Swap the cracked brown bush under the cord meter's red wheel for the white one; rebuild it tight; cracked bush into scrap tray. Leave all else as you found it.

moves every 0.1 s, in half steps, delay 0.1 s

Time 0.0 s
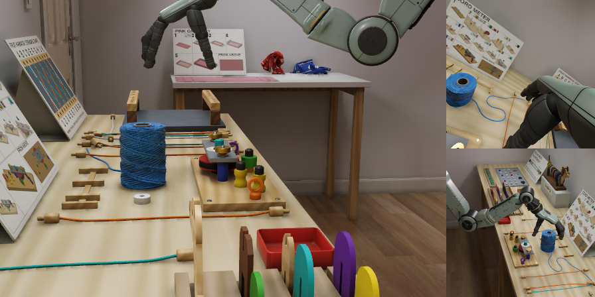C512 R473523577500600500400500509115t519487648i527625649m505626650r484626645e575510559

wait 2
Ri501500500m501500500r500488501
Ri502500500m502500500r500451492
Ri503500500m502500500r502430465
Rm502500500r503439437
Rr504471444
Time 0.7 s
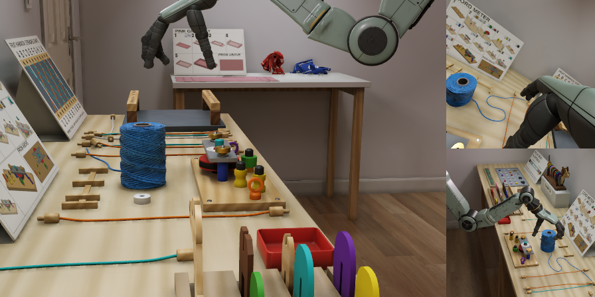C512 R473523577500600500400500509115t519487648i529625649m506626650r483593643e575510559

hold
Rr500500491
Ri500499500
R504502493500498500500t500504501i500494501m500496500
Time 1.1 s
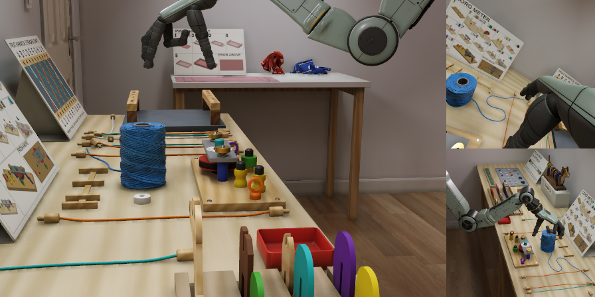C512 R473523577500600500400500509115t519487647i530625649m508626650r487548581e575510559

R513506480500496500500t500507501i500491501m500493500
R520512467500496500500t500510501i500489500m500490500
R526514458500494500500t500510500i500489500m500489500
R530516452500492500500t500510500i500490500m500489500
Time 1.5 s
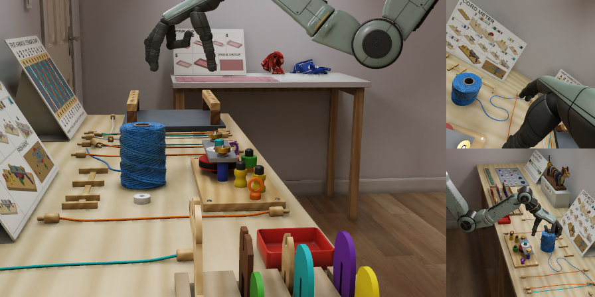C512 R476525573499600500400499506104t520494649i530615650m508619650r487548580e577512557

R536518449500492500500t500511500i501490500m500489500
R534518445500490500500t500511500i500489500m500489500
R533520441499490498500t500511500i500489500m500489500
R533520439499490498500t500511500i500495500m500489500
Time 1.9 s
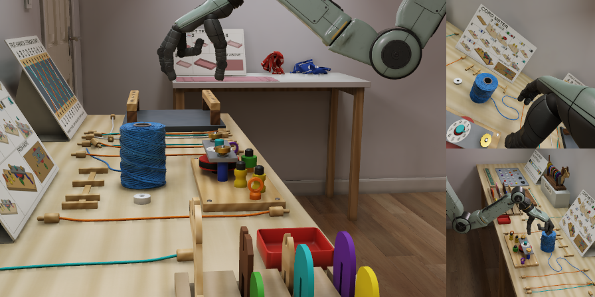C512 R483529561499600501400499500077t520507649i531602650m508605650r487548580e585517552

R531522441500490500500t500509500i500495500m500495500
R531520446498492501500t500503500i500497500m500495500
R528516451498492499500t500502500i500497500
R524514460499492498500t500504500i500497500m500496500r500500499
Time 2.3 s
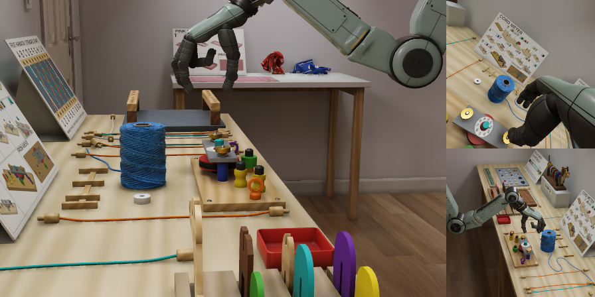C512 R490533548499600501400499493058t520518649i530594650m508595650r487548580e594521548

R520512467499494498500t501518498i499491499m500491498r500500497
R513508478t500501500i500499500m501500500r499500500
Ri500502500m500502500r500500501
R502500499
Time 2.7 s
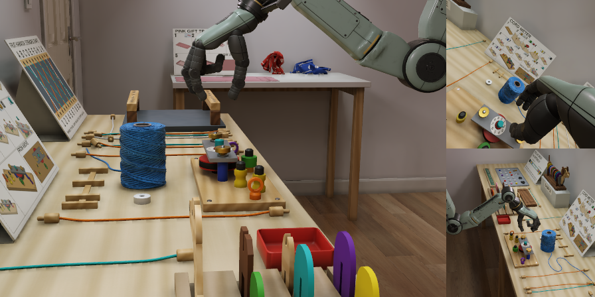C512 R495536541500600501401500488041t520528648i530588650m508588649r487548578e598522546

hold
Rt500501500i501500500
R499506498t500504500i500496500m500496500
R499516496t500507500i500497500m500497500r500500499
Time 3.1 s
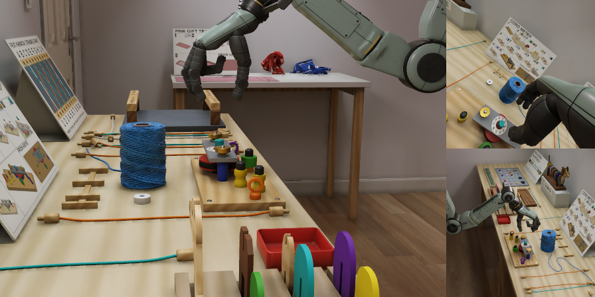C512 R495536541500600501401500488053t520520649i530592650m508593650r487548580e598522546

R499528496t501523495i499489498m500489497r500500497
R499534498t499500500i500499500m500499500r499500500
R499540498t500495501r500500501
R501542496
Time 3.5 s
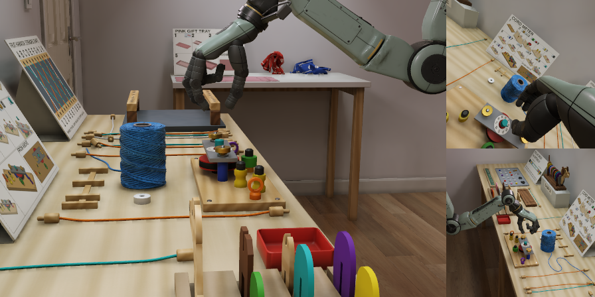C512 R495541540500600501401500488030t520536647i530584649m508585648r487548578e600523545

R501544496
R499542498
R499542498
R499540498
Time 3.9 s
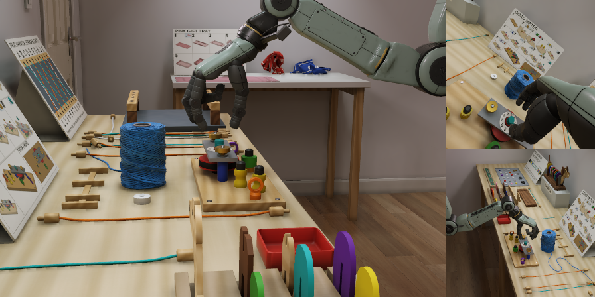C512 R495551539500600501401500488045t520524649i531588650m508589649r487548580e604524545

R499534498
R501528498
R501518498
hold
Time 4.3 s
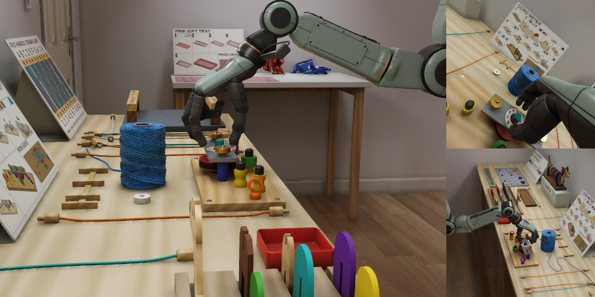C512 R495559539500600501401500488045t520524649i531588650m508589649r487548580e606525545

hold
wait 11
Rt500505499i500497500m500498500
Rt500507499i500495500m500496500
Rt500506500i500495500m500496500
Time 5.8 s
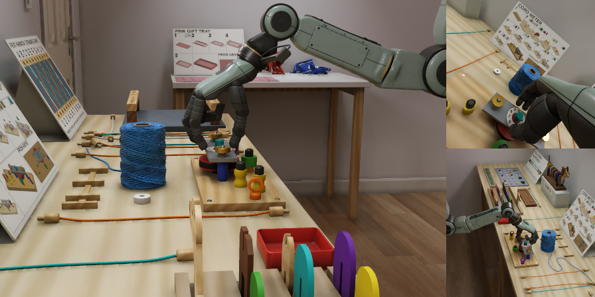C512 R495560539500600501401500488044t520525649i531588650m508588649r487548580e607525545

Ri500495500m500496500
Rt500503500i500495500m500496500
Rt500504500i500495500m500496500
Rt500504500i500495500m500496500
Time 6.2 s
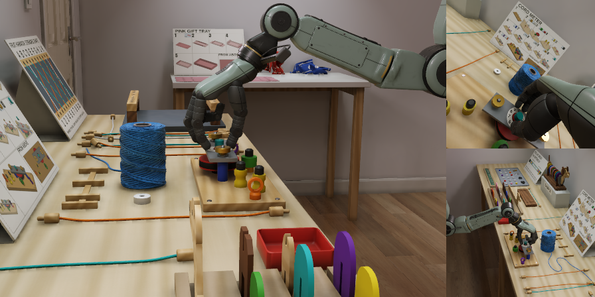C512 R495560539500600501401500488032t520531649i531581650m508583649r487548580e607525545

Rt500504500i500495500m500496500
Rt499504500i500495500m500496500
Rt499504500i500495500m500496500
Rt500504500i500495500m500496500
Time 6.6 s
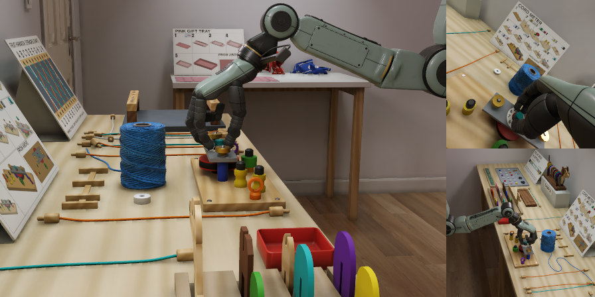C512 R495560539500600501401500488021t520536649i531574650m508578649r487548580e607525545

Rt500505500i500495500m500496500
Rt500505500i500495500m500496500
Rt500499500i500495500m500496500
Ri500494500m500496501
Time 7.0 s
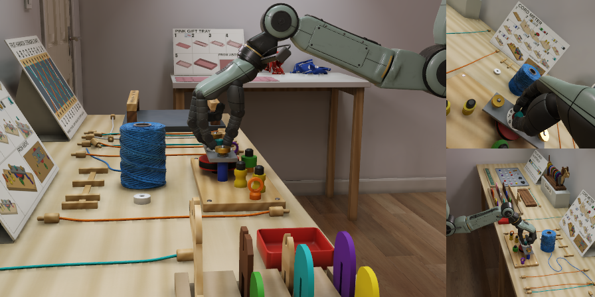C512 R495560539500600501401500488011t520541649i531568650m508573650r487548580e607525545

Ri500494500m500496501
Rm500495500
Rm500494500
Rm500494499
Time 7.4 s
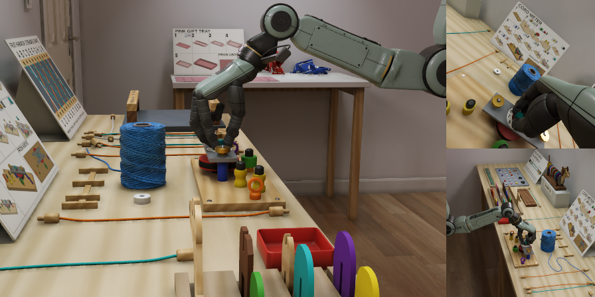C512 R495560539500600501401500488008t519538649i531562650m508568650r487548580e607525545

Rt501508498i499496498m500497498
Rt502521494i497490496m500492495r500500497
Rt503532488i496485494m499486492r500500496
Rt502526490i497488495m499487492
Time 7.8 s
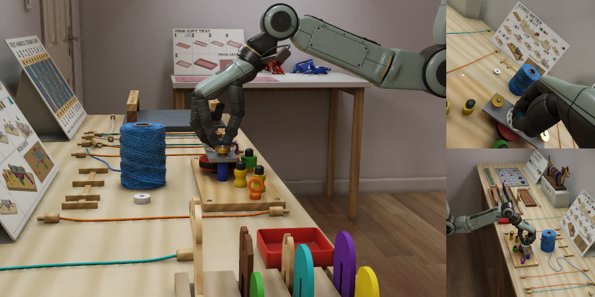C512 R495560539500600501401500488003t520542648i530560649m508567651r487548578e607525545

Rt502524491i497487495m499485492r500500496
R500500500
R500496500m499484492r500500497
R500492500i497489495r500501497
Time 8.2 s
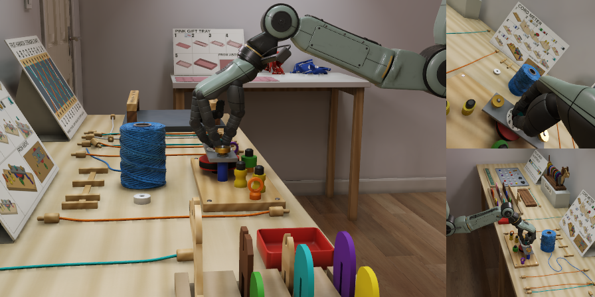C512 R495560539500600501401500488001t520543648i531558649m509568651r487549574e607525545

R500488500t503525491i496489495m498483491r500501497
R500484500t504529488i496488494m498481489r500501497
R499482498t505532486i496488494m498479488r500501497
R498482501500500500500t505533485i496486493m499478487
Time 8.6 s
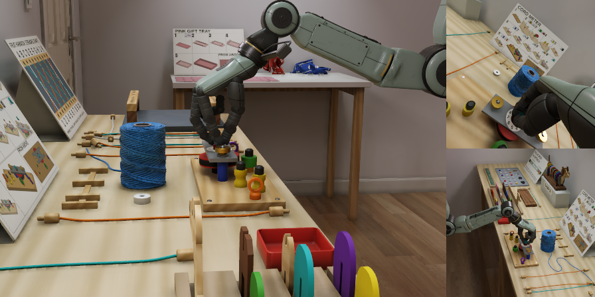C512 R495557538500600500401500488000t519544648i530556649m508569651r487550570e607525545

R500482500t505532485i496491496m497475486r500501498
R499486498i498496498r499502499
R499488498t504523491i499496498m500478489r499502499
R500486500t502517494i499499500m499479490
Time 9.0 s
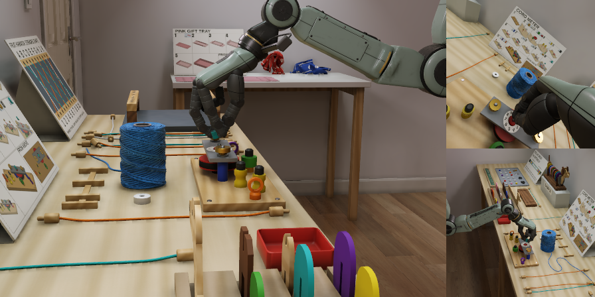C512 R495554538499600500401499488000t521549646i529551646m508571652r486552568e606525545

R501486502t501516494i499500500m497479489
R501488502t506517494i502506503m492471485
R500492500t509517493m493469482
R499496498t508515494i500499499m496473485
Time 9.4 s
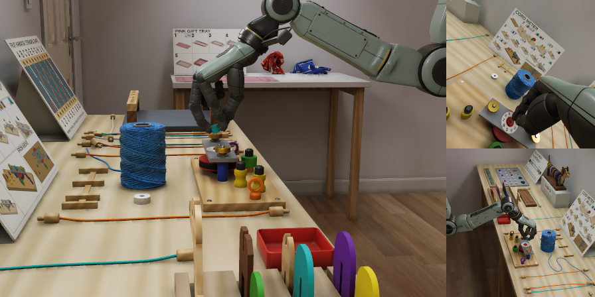C512 R495551539499600500401500488000t518549647i528548646m508572653r486552567e605524545

R499498498
Rt504521491m498477487
Rt507520492m498478488
hold
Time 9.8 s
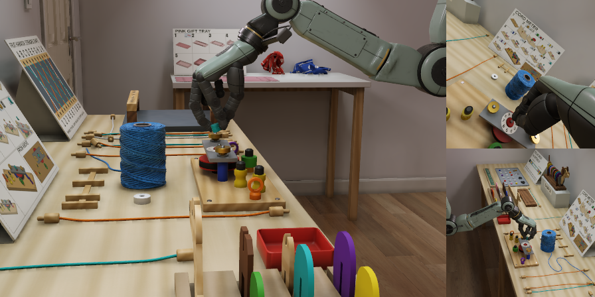C512 R495551538500600500401500488000t516548646i527547645m509571652r486552567e604524545

R499500498
R497498490t506519493m500482492
R496496485500498500500t506515495i500502500m501490496
R497496480t506516494i500502500
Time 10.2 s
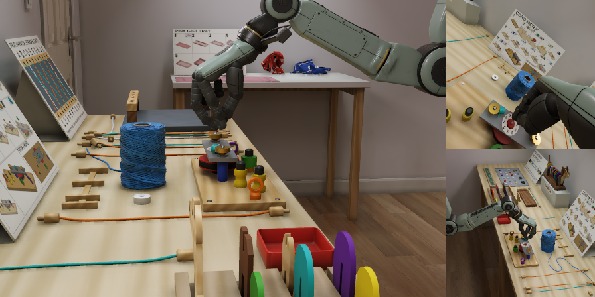C512 R494551537500600500401500488000t516551645i528548646m507561648r486552567e604524545

R495494474t506520492i499500499m499488494
R493494469t507524489i499497497m498485492r500499500
R492494463500498500500t507527487i499495496m498484491
R491492459t508527487i498494495m500483491
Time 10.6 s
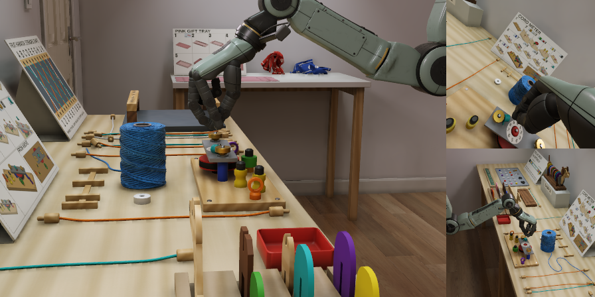C512 R493549532500600501401500488000t516553645i528550647m506562649r486552567e602524543

R490492455500498500500i498495496
R489496453502496501500
R487498454507498502500i499492496
R485500454507498502500i498493497
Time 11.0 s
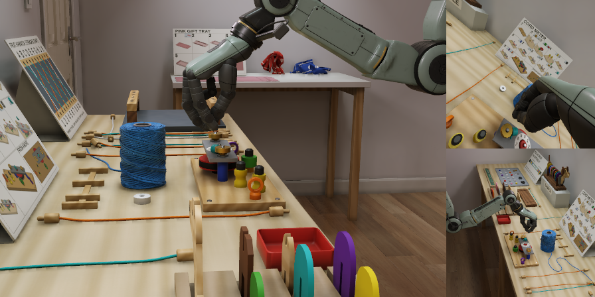C512 R491548521499600503401500485000t518556645i529552645m507563650r486551567e599523540

R485502452507498502500
R485504452509498502500i500491496
R485504452509498502500i497494497
R485504454509496502500i496496497
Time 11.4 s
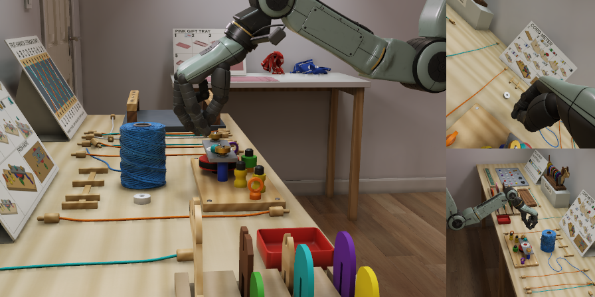C512 R487549510498600509401499484000t519557644i530551646m507562650r486551567e596521536

R487502452509496502500i496495497
R487502452507498502500i498493496
R487504452507498502500i498492495m499482489
R485502452507498502500i498492496
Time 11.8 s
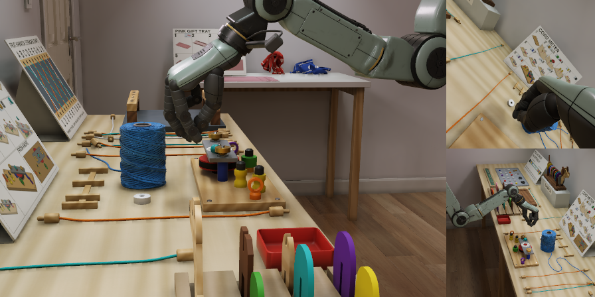C512 R484550500497599515402500482000t518558644i529552646m507563650r486551567e591519531

R485502454509498502500
R485502454509498502500
R485506454509496502500
R485508454507496502500m497481489
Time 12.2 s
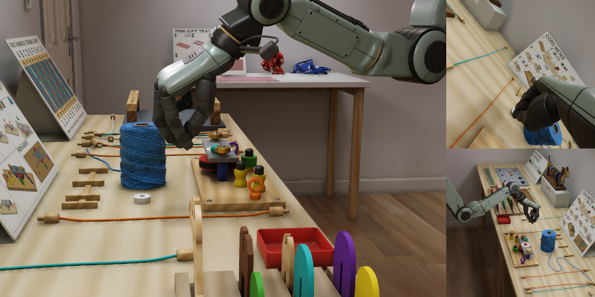C512 R480550490495597522402500480000t518558644i528552646m509564651r486551567e587516524

R488510456507498502500
R490514457509498504500
R491518459509498504500
R491524459509496504500
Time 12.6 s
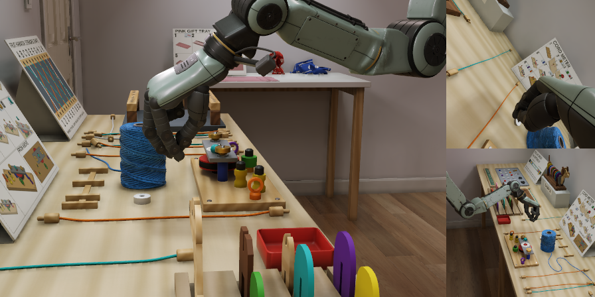C512 R477553480493596529402500478000t518558644i528552646m509564651r486551567e583513518

R491524461509496504500
R491524461509498504500
R489524461509498504500
R489528461509498502500
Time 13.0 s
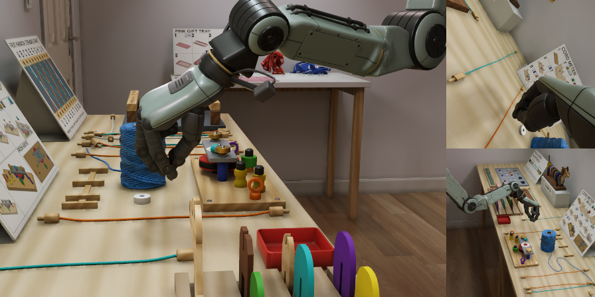C512 R475558472491593536403500477000t518558644i528552646m509564651r486551567e580509512

R492526463509496502500
R493522467507496504500
R491518469505498505500
R493516475505498503500
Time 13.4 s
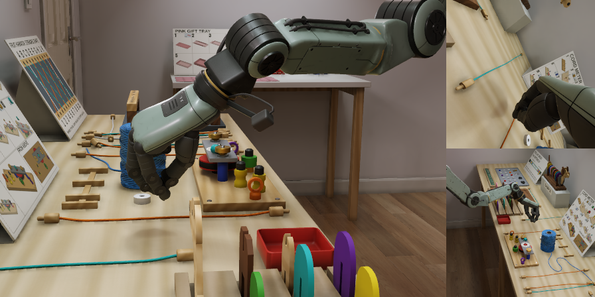C512 R473564464489590542403500475000t518558644i528552646m509564651r486551567e576503504

R494514479504498501500
R495510483504498501500
R499506488
hold
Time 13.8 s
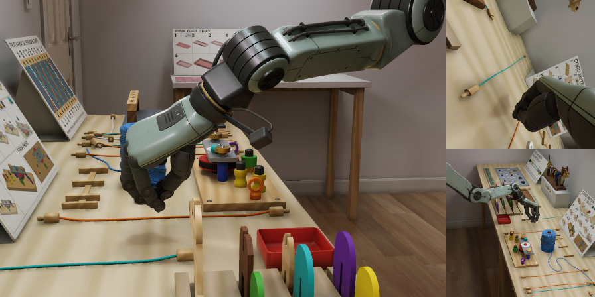C512 R472567460487588546404500474000t518558644i528552646m509564651r486551567e573497499

R500500500
hold
hold
Rt505517492i499495497m498486492
Rt503505499i502512504m498483485
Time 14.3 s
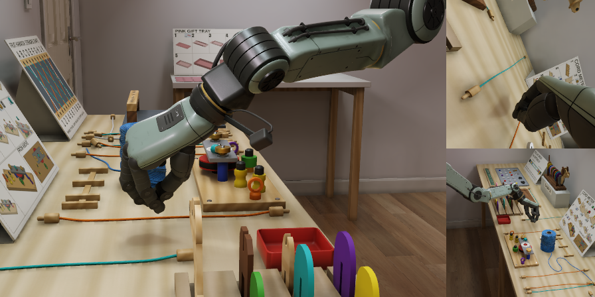C512 R472567459487588545404500473000t518558644i528552646m509564651r486551567e573497498

Rt501478507i502536509m498480469r501499503
Rt498448507i497557506m500483450r501499506
R500500500t501438506i493564501m502489450r501497511
Rt498455500i490539495m501505467r500498509
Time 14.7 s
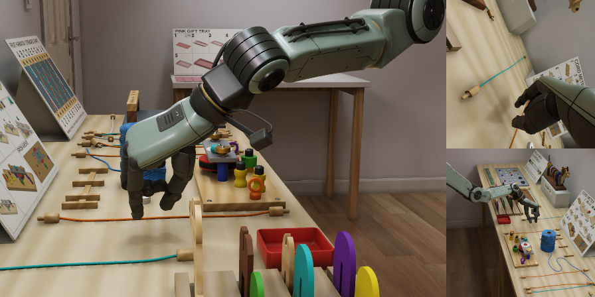C512 R472567459487588545404500473025t518527652i529596655m507545611r487550572e573497498

Rt502474496i493520495
Rt501485497r500500502
Rr500500501
Rt501495499
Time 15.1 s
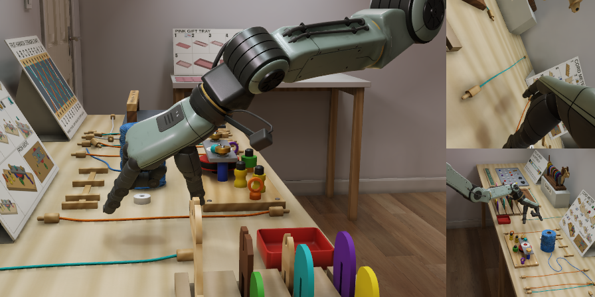C512 R472567459487588545404500473080t519490648i520625649m508552590r487548579e573497498

R501498504t500506501i499497501
R504492513496500499500t500511501i499494502
R506484523491498498500t500513501i500491501
R509478531489496497500i500489501
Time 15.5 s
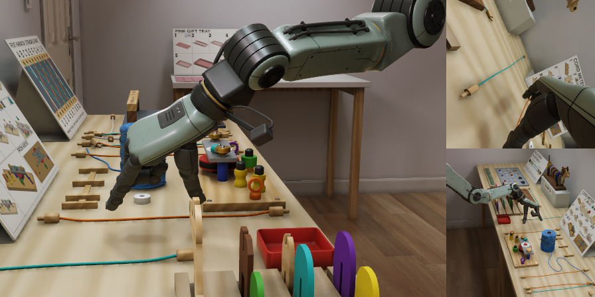C512 R472566461487589544404500473076t519492648i519623649m508552590r487548580e574499500

R512474536488494495500t500506500i500490500
R513470540486494494500i500490500
R515468546483494492500t500501498i500490500
R517464553479494493500t500505500i500489500
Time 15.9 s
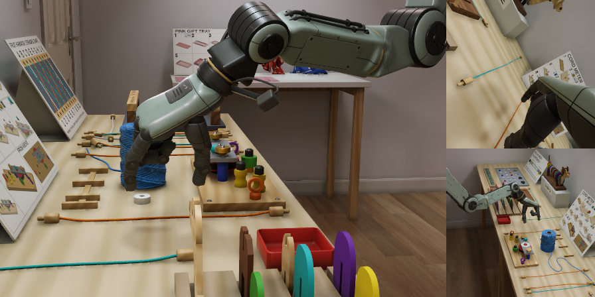C512 R475559469489594533405500469058t519503649i520607650m508552590r487548580e579508510

R519462561479494491500t500508500i500489500
R520464563479494491500t500511500i500489500
R518472564478492489500t500510500i500489500
R514482567478490487500t500510500i500495500
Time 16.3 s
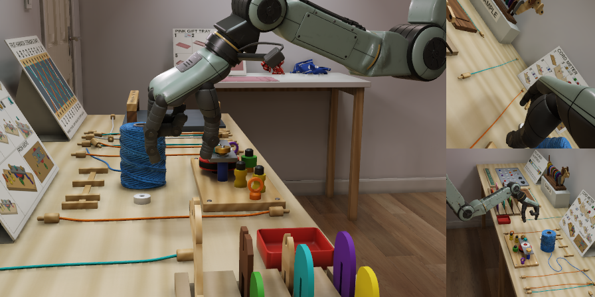C512 R479552481493598516407499464042t519512649i520593650m508552590r487548580e585514522

R512490567475490486500t500510500i500494500
R515494569475490484500t500510500
R515494569475490486500t501505499i501490498m500500499r500500499
R515496569475490486500t500499500i499498500r500500501
